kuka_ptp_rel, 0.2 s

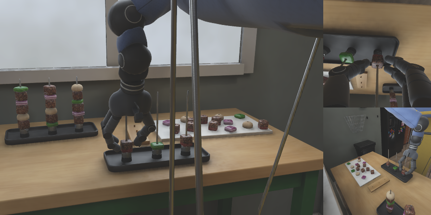R joints 81 6 -125 103 -62 -38 104, 635 71 67, 37 -4 -93, 10 99 0, 39, tips 0 -31 177, 15 30 178, -15 30 178. Torso joints 943. Camera -246 346 414, 89 -38 -26, -39 -92 2

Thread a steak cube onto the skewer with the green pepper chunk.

PTP_REL {A1 1.45, A2 0.39, A3 1.28, A4 2.10, A5 -2.27, A6 0.73, A7 1.84}
GRIP(39.5)
